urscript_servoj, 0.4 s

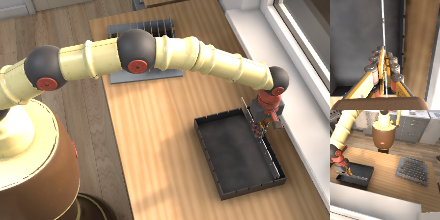R joints 16 61 10 48 0 60 -99, 810 -223 118, 1 -1 -100, 99 -11 1, 1. Torso joints 355. Base. Camera 274 -799 1284, 19 55 -81, 93 -37 -3
servoj([0.2791, 1.0660, 0.1786, 0.8372, -0.0035, 1.0462, -1.7338])
rq_move(252)
set_torso([0.355])
set_base([0.000, 0.000, 0.0000])

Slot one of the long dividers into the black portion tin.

servoj([0.2771, 1.0783, 0.1757, 0.8282, -0.0053, 1.0526, -1.7305])
rq_move(255)
set_base([0.000, 0.000, 0.0001])
